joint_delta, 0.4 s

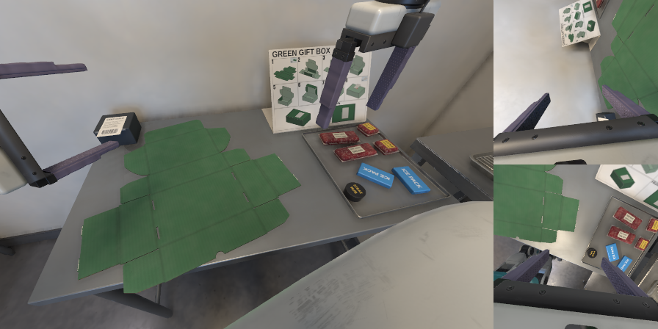R joints -8 116 30 111 -58 98 -148, 348 -371 286, 0 0 -100, 0 -100 0, 128. L joints 75 60 -68 123 58 -31 -50, 546 71 301, 67 -70 -26, -30 8 -95, 128. Torso joints 374. Base. Head -27 47. Camera 141 -36 493, 61 -31 -73, -46 -89 0

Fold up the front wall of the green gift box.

R501499497501500498499500 L658381383420705245572500 B500500500
